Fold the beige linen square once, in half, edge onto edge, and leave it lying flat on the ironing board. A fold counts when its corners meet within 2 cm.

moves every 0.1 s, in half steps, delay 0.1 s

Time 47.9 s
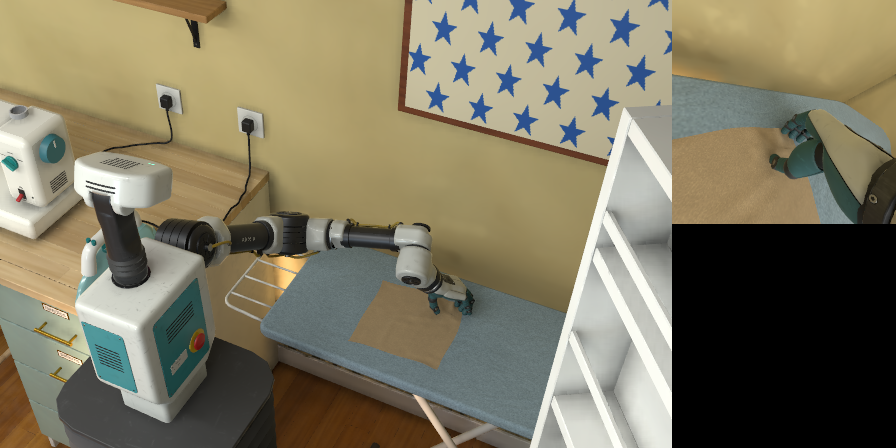C541 R566862594499600500591501541042t521533625i521590626m504590625r487590621l472592608e473815610

hold
hold
R495504498
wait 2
Ri500486500m500489500r500487500l497500500
Ri500485500m500489501l496498501
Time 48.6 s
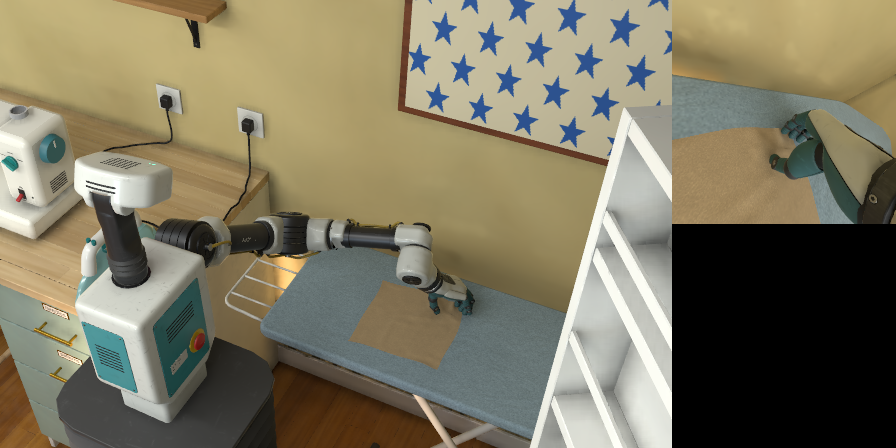C541 R566862594499600499591501541042t521533625i521589626m504590625r487590621l472592608e473815610

Ri500486500r500488500l497497501
Ri499488499m500490500r500491500l499496501
Rm500489500l500498500
Rl501497500
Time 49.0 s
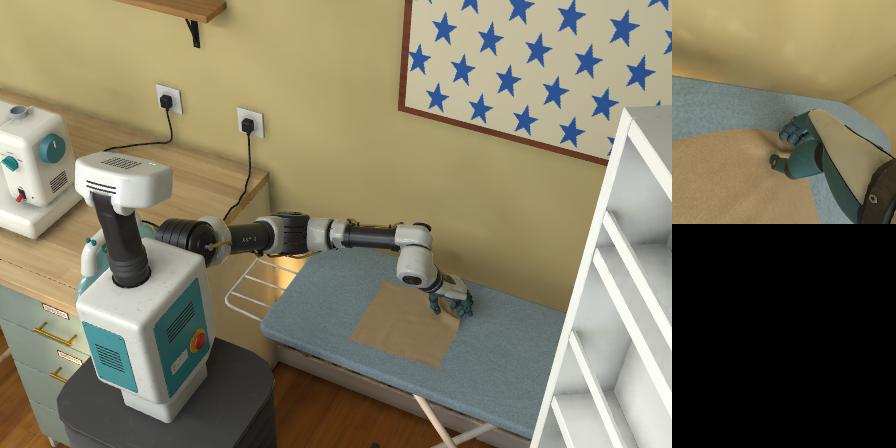C541 R566862594499600500591501541029t521533625i521575626m504579626r487574622l469588610e473815610

Ri500498500l502496501
Rl502494501
hold
hold
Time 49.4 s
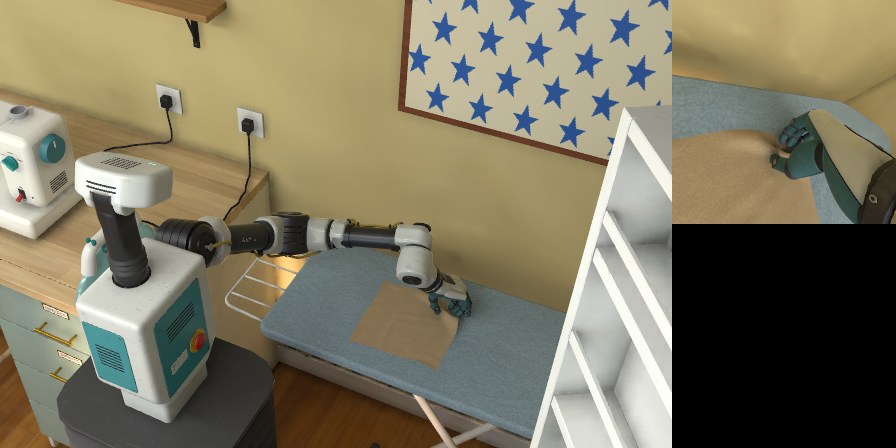C541 R566862594499600499591501541024t521534625i521571625m504573625r487572622l471582610e473815610

Rt500499500l501498500
Rl501498500
R495506498500500500500
Rl500498499
hold
Rl500497499
Rl501496499
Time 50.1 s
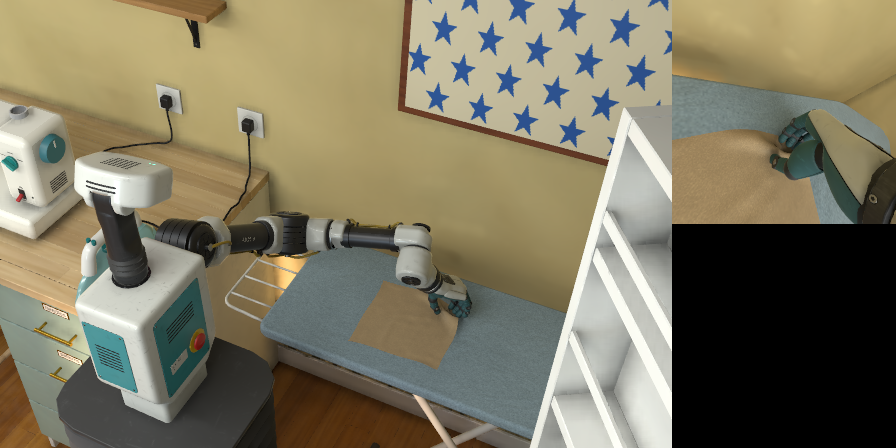C541 R566862594500600500591500541023t521534624i521571625m504572625r487572622l472576609e473815610

hold
Rl501498500
Ri500492500m500492500r500492500l500493500
Ri501493501m499493502r499493502l498492501
Rm499493501r499493501l499492501
R493506498i501493500m500493501r500492500l499492501
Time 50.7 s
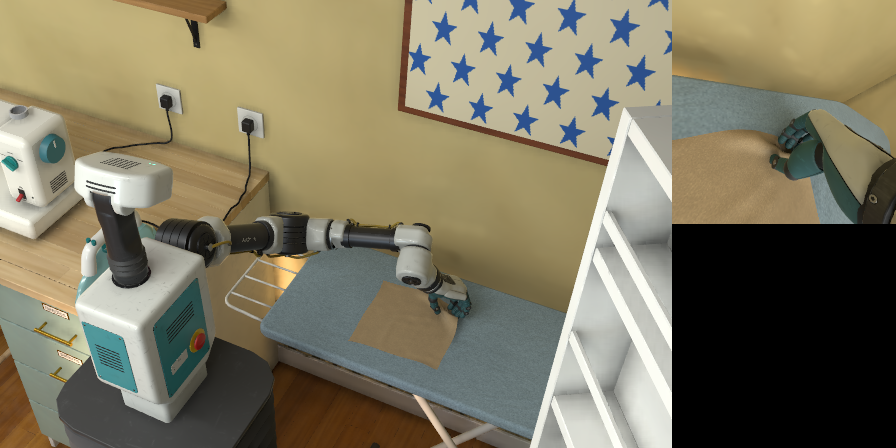C541 R567862594500600500591500541019t521533624i521567626m504567626r487565623l471568610e473815610

Ri500493500m500492500r501490499l501492500
Ri500493500m501491499r501492499l502492499
Ri499493499m501491498
Ri499491498m500493499
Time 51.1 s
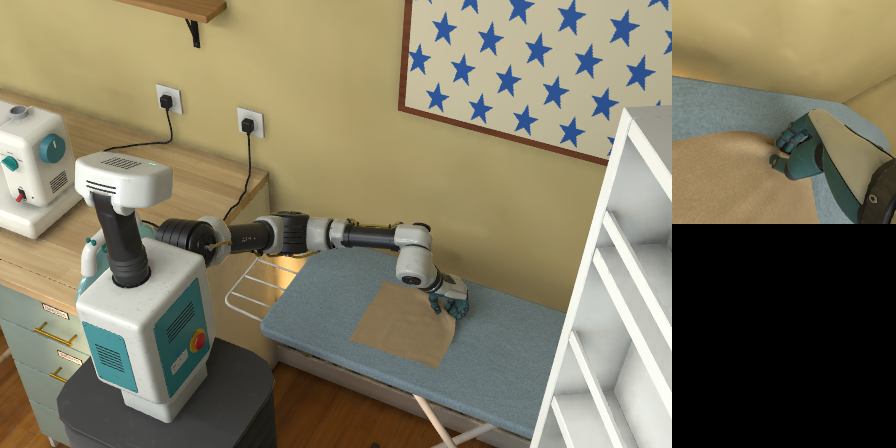C541 R567862594501600500591500541013t521533625i522561627m504559626r487556622l472558610e473815611

Ri499490497
Ri499490497
Ri499490497
Ri500499500
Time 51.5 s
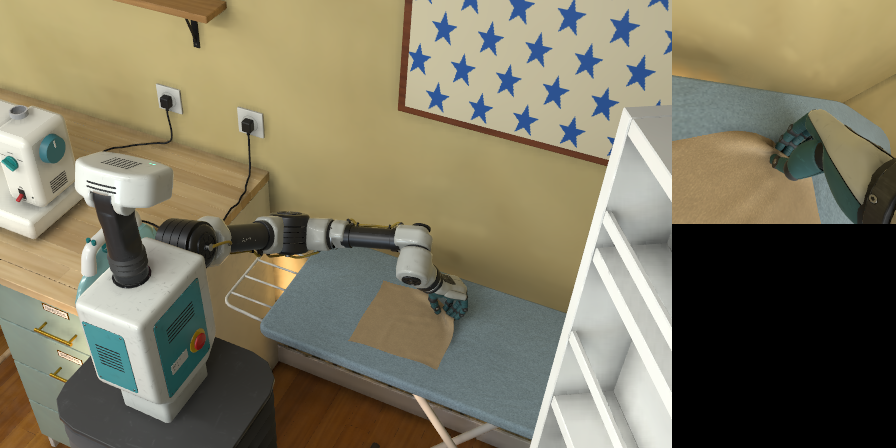C541 R566862594500600500591500541004t521534624i521552624m504554625r487555622l473557609e473815610

Ri500503501
hold
Ri500503501
hold
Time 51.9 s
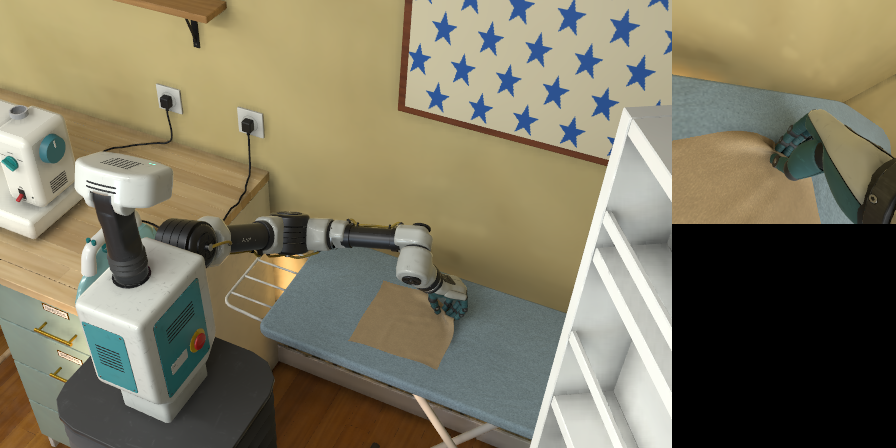C541 R566862594500600499591501541005t521534624i520553625m504554625r487555622l473557609e473815610

Rt494504500i501497500m500495500r500494500l500495500
hold
R495502498t494505500i500496500m500495500r500494500l500495500
Rt496505500i500496500m501495500r500496499l500495500
Rt497506500i500495499
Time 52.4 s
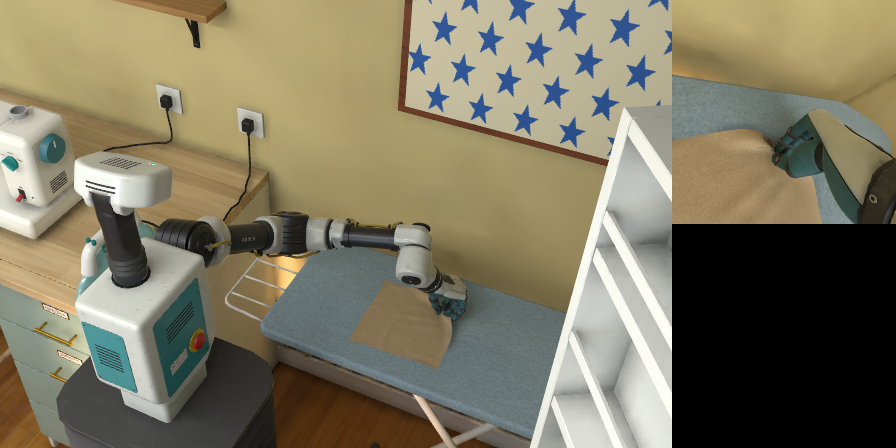C541 R566862594499600500591501541000t518537625i521551626m504549626r487548622l472551609e473815610

Rt498507498m500498499l500498500
Rt499522492i498488495m500494497
Rt501534483i497480491m501491495
R497502499t502538480i497478489m501491495
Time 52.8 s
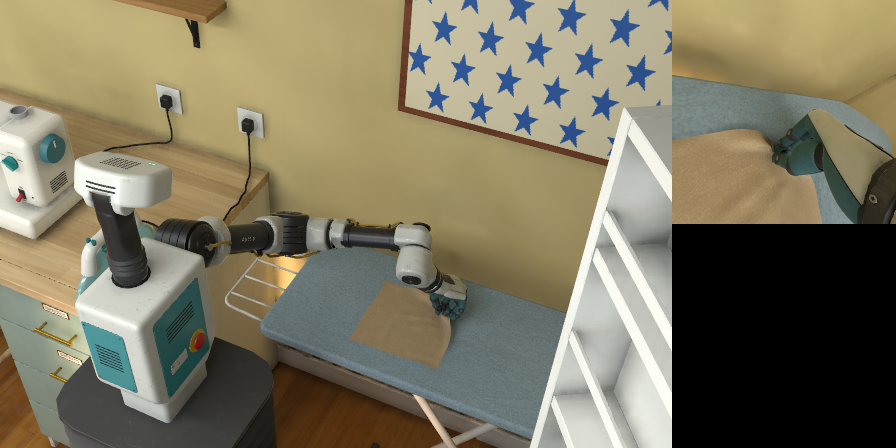C541 R566862594499600500591501541000t518538625i521551626m504544624r487547621l472549609e473815610

hold
hold
hold
R496502500
hold
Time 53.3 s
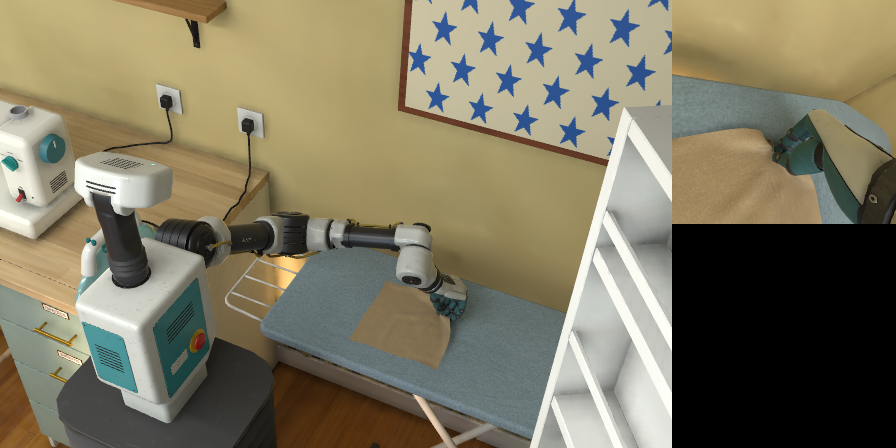C541 R566862594499600499591501541000t518539625i521551626m506545624r487547621l472549609e473815610

R496498500
R496490500
R496480500
R497474499
R497472499t502536481
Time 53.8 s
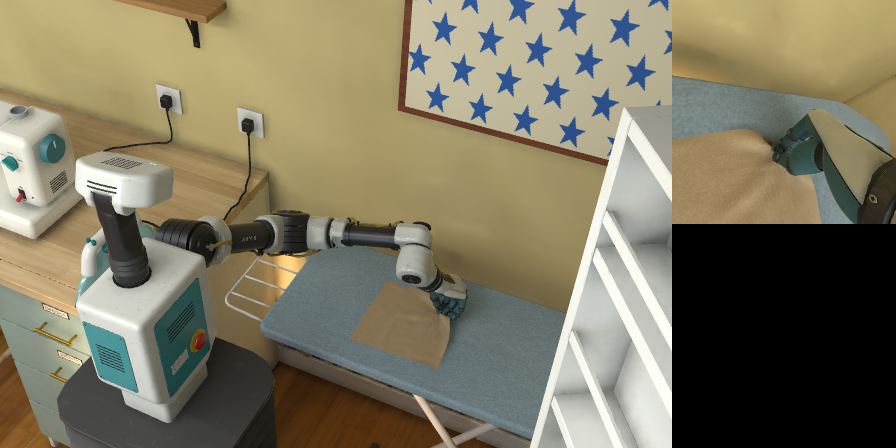C541 R566860594499600499591501541000t518539625i521551626m506545624r487547621l472549609e473814611

R497474499
R497480499
R497488499
hold
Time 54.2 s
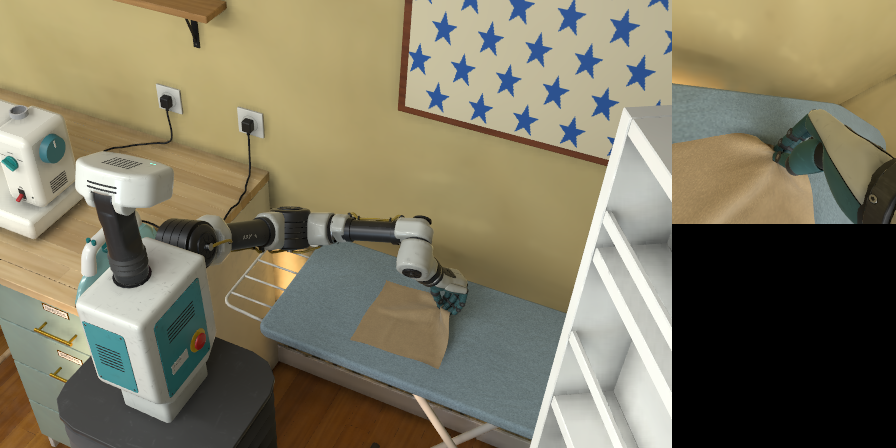C541 R566856594499600499591501541000t518539625i521551626m506545624r487547621l472549609e474812612

hold
R488488496501496502500
R477478492501494504500
R468470484501492504500
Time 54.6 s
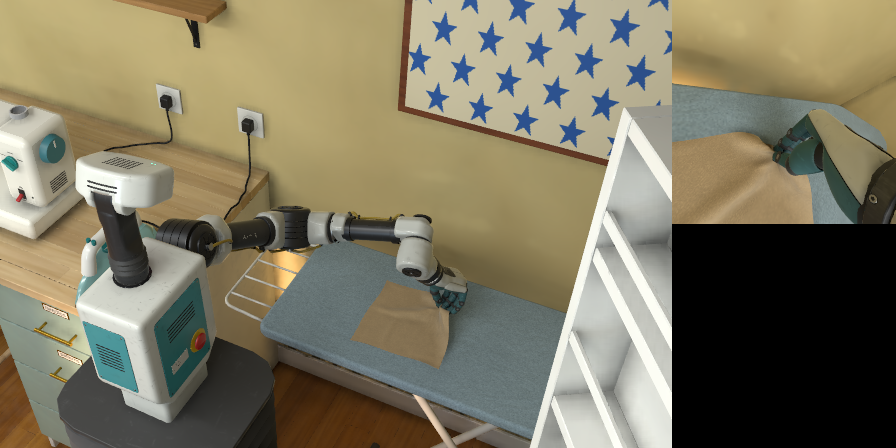C541 R564854594498600500590502543000t518539625i521551626m506545624r487547621l472549609e474812612

R461468483501492504500
R458470480501492504500
R455474479502492506500
R456480476502492506500
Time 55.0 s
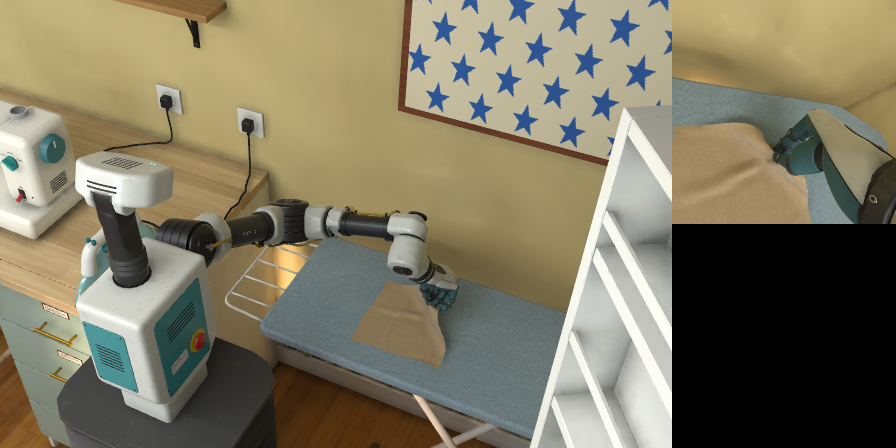C541 R556849590495600501588504548000t518539625i521551626m506545624r487547621l472549609e473809615

R462484478501492504500
R469488482501494504500
R476490488501494502500
hold
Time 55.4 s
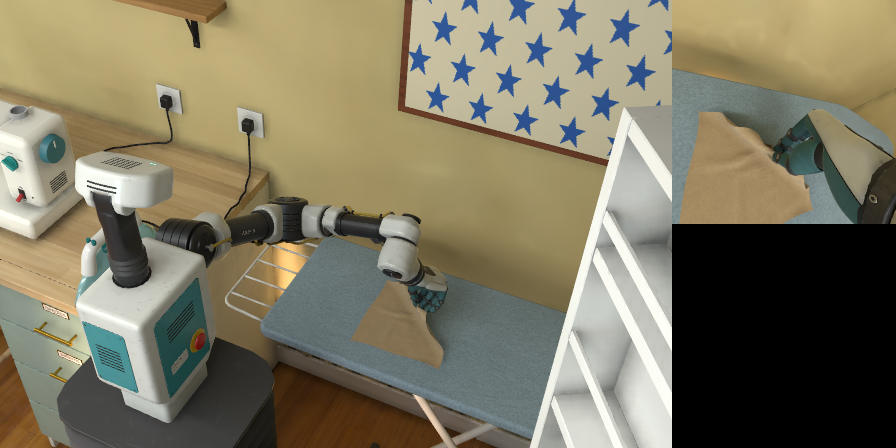C541 R550847586493600501585505552000t518539625i521551626m506545624r487547621l472549609e472808615

R493494498
R497496499
hold
hold
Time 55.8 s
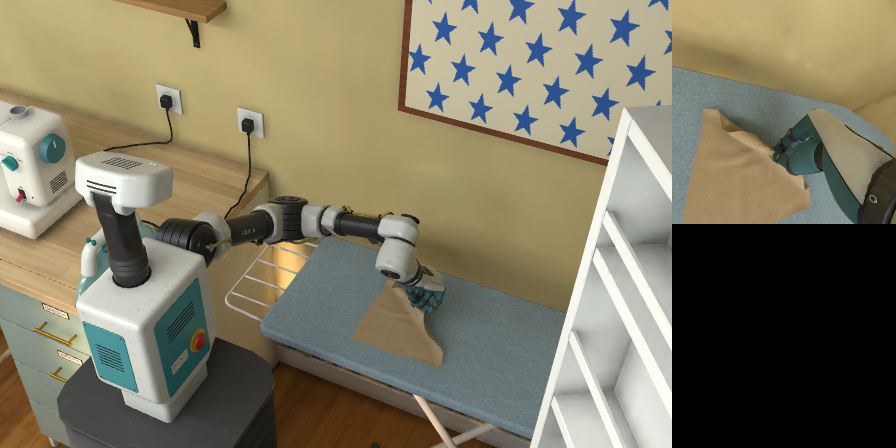C541 R549847586493600501585505553000t518539625i521551626m506545624r487547621l472549609e472808615

hold
hold
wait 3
R484504493499488503500
R473514487500478504500
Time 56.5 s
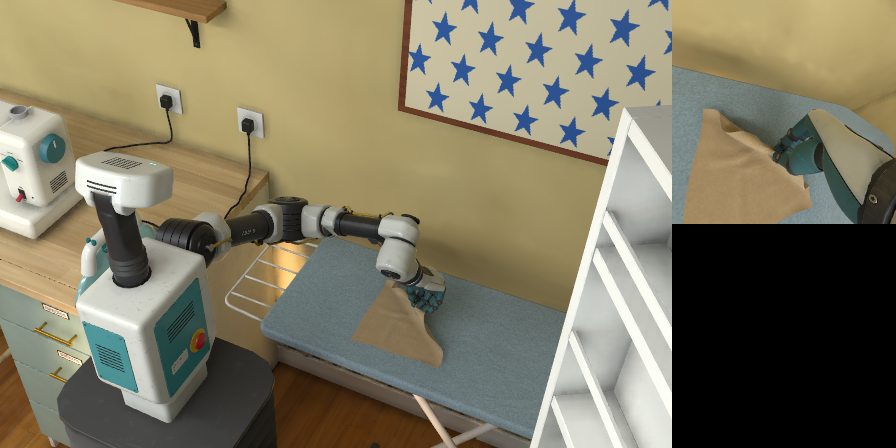C541 R549847586493600501584506553000t518539625i521551626m506545624r487547621l472549609e472809615

R464522480500474504500
R463524476500476504500
R461524470499476503500
R463522465498478501500
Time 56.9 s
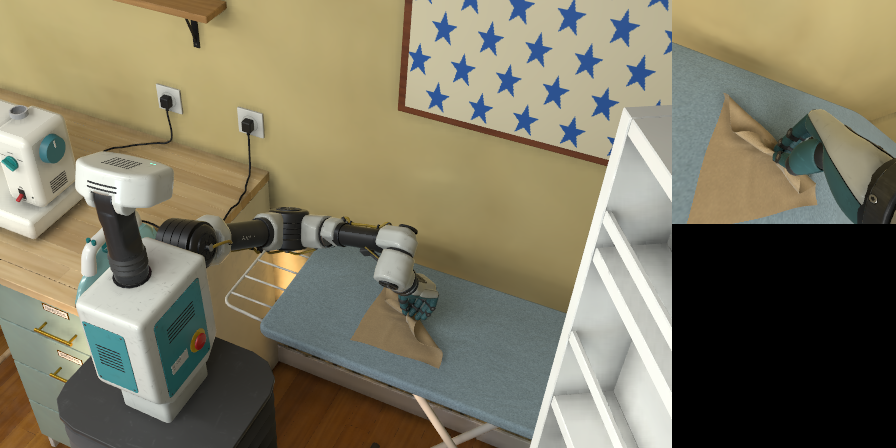C541 R542852582489599499573509568000t518539625i521551626m506545624r487547621l472549609e472816610

R469518458496478500500
R478516455494480496500
R494512451493482492500
R506508455492482490500
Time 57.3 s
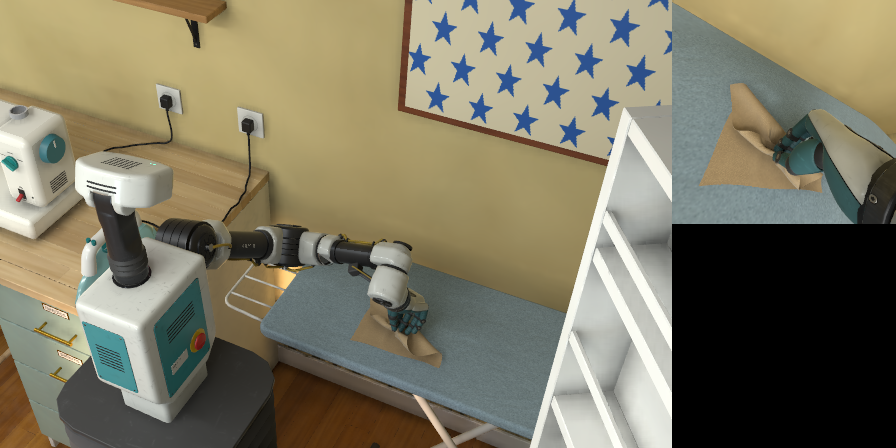C541 R537857573492599494562510578000t518539625i521551626m506545624r487547621l472549609e472824603

R510502466494480490500
R511500479496482491500
R506498489498490494500
hold
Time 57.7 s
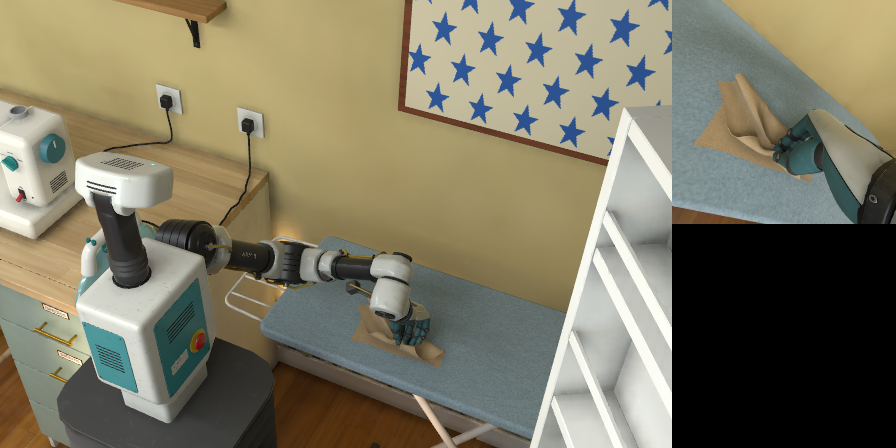C541 R540858567499599489553509584000t518540625i521551626m506545624r487547621l472549609e473828597

hold
hold
hold
R506496500499490496500
R515496501495480493500
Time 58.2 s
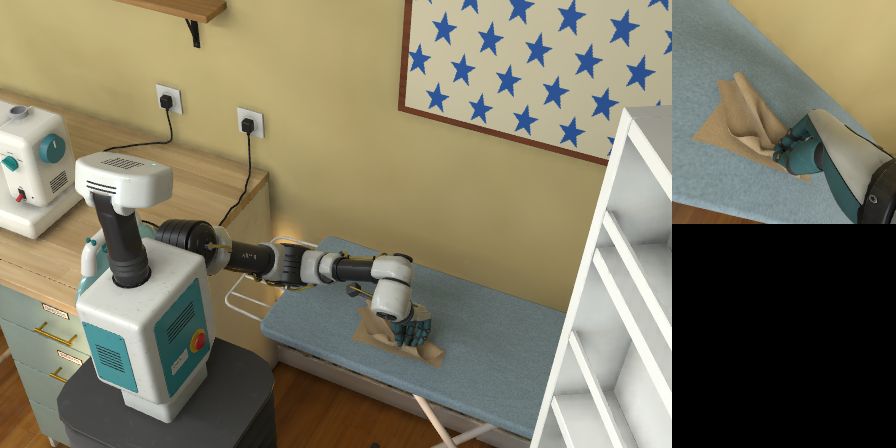C541 R540858567500599489552509585000t518540625i521551626m506545624r487547621l472549609e474828597

R523498499493476494500
R527498498493478494500
R528498495493478494500
R526498494495476493500
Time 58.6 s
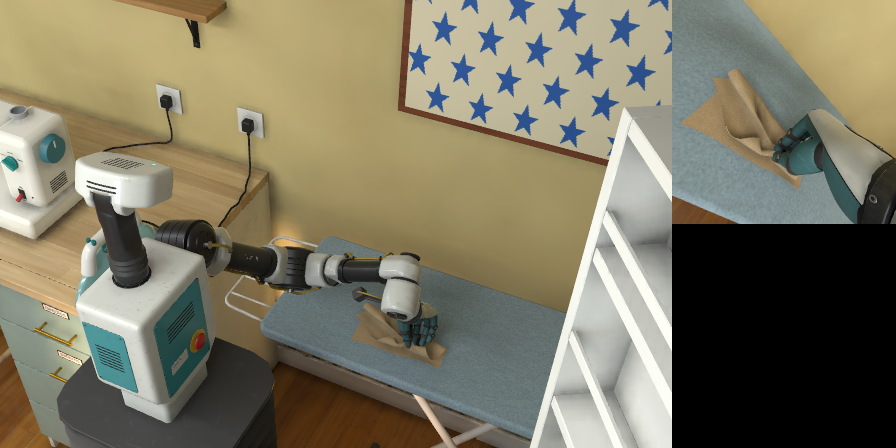C541 R546858567507599485538512592000t518540625i521551626m506545624r487547621l472549609e477828592

R521500494495476493500
R513498495495480493500
R506498498496486495500
hold
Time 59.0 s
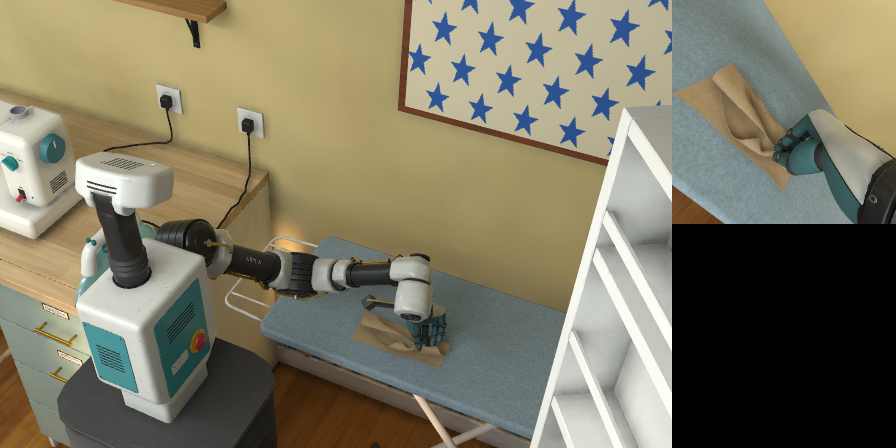C541 R550859566513598483524514596000t518540625i521551626m506545624r487547621l472549609e479828589

hold
hold
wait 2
R507496508503502501500
R517496517506506504500
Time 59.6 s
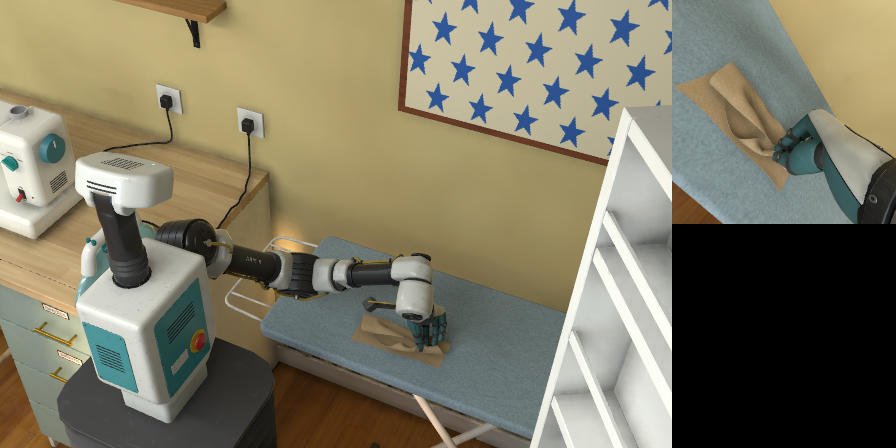C541 R551859566514598482522514596000t518540625i521551626m506545624r487547621l472549609e479828589

R525496525508506503500
R527498530508506503500
R523496536508506503500
R519494538508506503500
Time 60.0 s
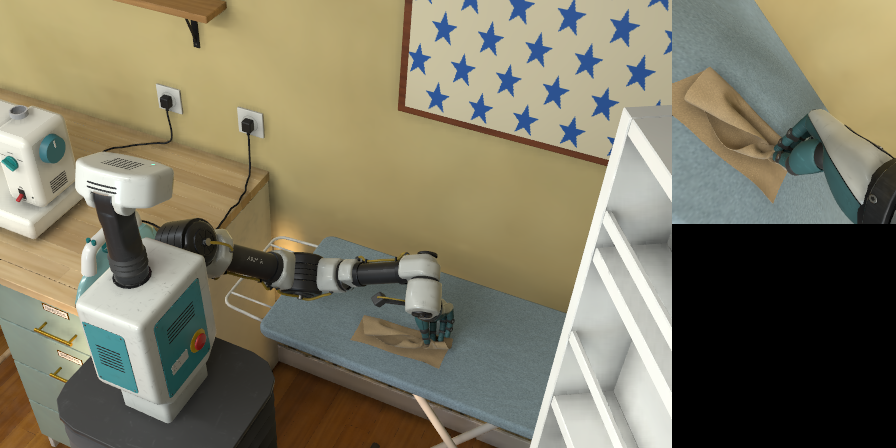C541 R556859571510599487526510596000t518540625i521551626m506545624r487547621l472549609e482826588

R515492539508506503500
R513492538508506505500
R508492531508504505500
R506494521508504503500
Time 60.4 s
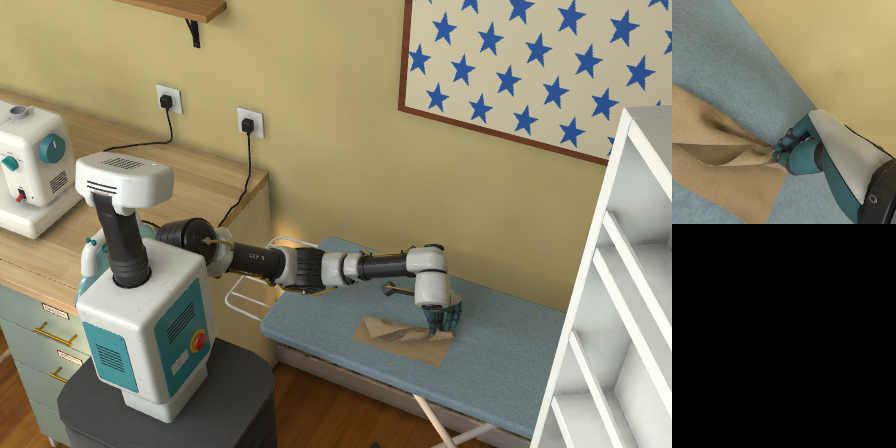C541 R560858580506600492530506595000t518540625i521551626m506545624r487547621l472549609e483824589

R502494510505504502500
R499496503
hold
hold
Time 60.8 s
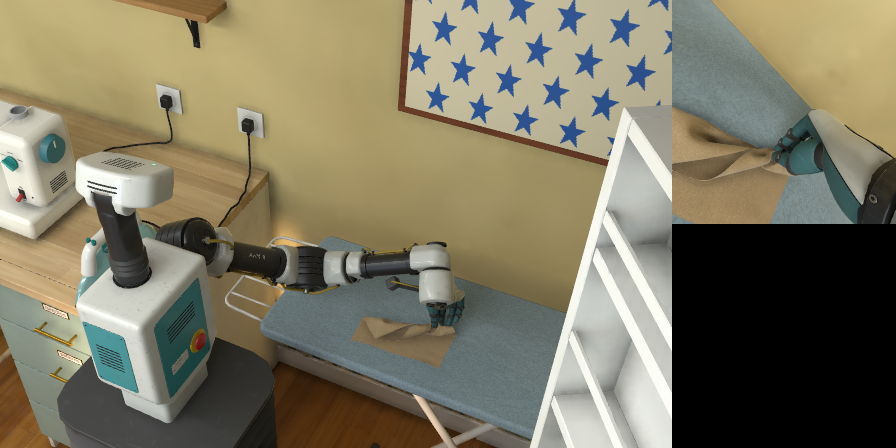C541 R561858582504600495532503595000t518540625i521551626m506545624r487547621l472549609e484823589

hold
R490498491499498498500
R481498484
R476500477499498498500
R476500473499498498500
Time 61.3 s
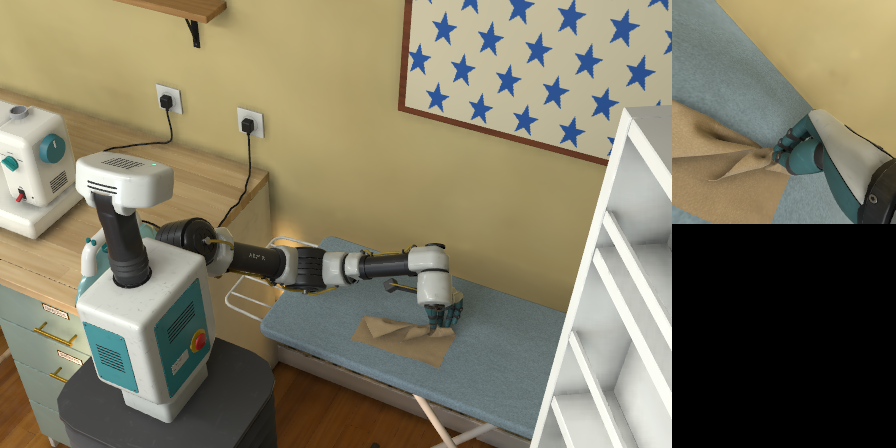C541 R559858580505600495531504595000t518540625i521551626m506545624r487547621l472549609e482825589

R478500470499498498500
R480498469499498498500
R481498469497498499500
R484500470497498499500
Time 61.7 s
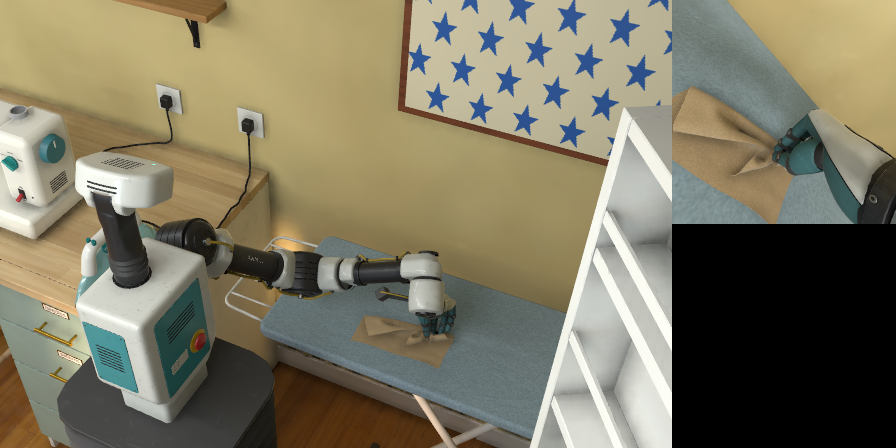C541 R555859574506600494530504595000t518540625i521551626m506545624r487547621l472549609e481828587

R488500475497498499500
R490498480499498496500
R493496488
hold
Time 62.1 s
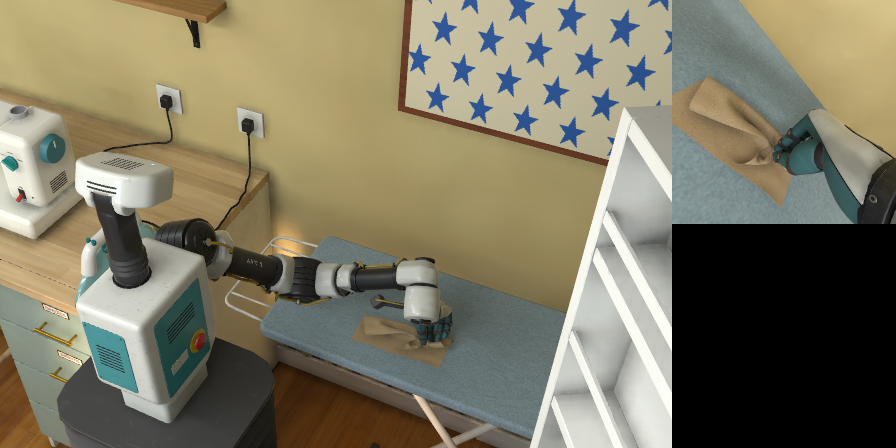C541 R553860569508599493529505596000t518540625i521551626m506545624r487547621l472549609e480829586

hold
hold
R502496512
R506496521
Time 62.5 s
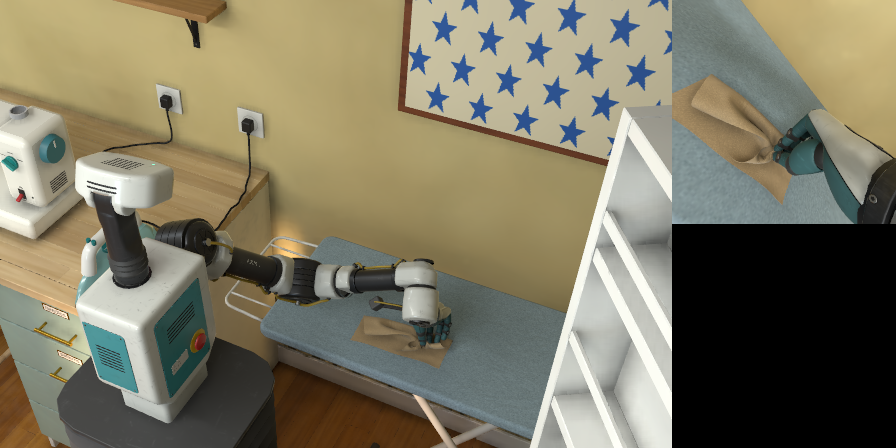C541 R553860570508599493529505596000t518540625i521551626m506545624r487547621l472549609e480829586

R508496525
R506496521
hold
R499496503
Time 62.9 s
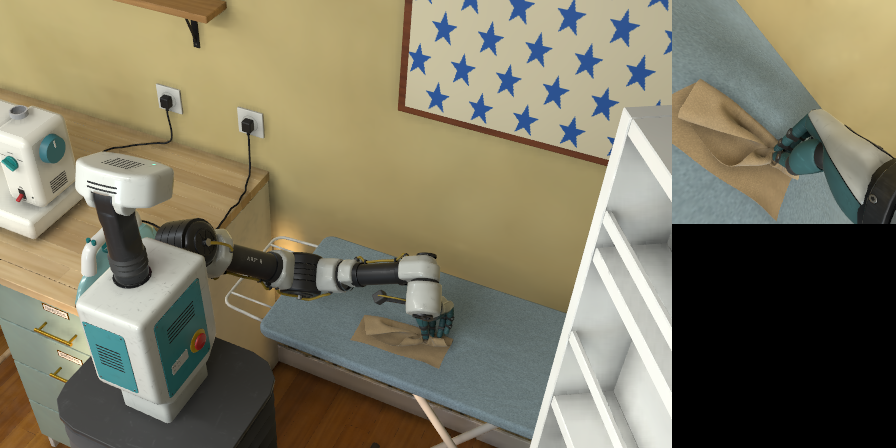C541 R555859574508599493529505596000t518540625i521551626m506545624r487547621l472549609e481827588

R497496499
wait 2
R496494495497494499500
R492492490492488497500
R492490484488484496500
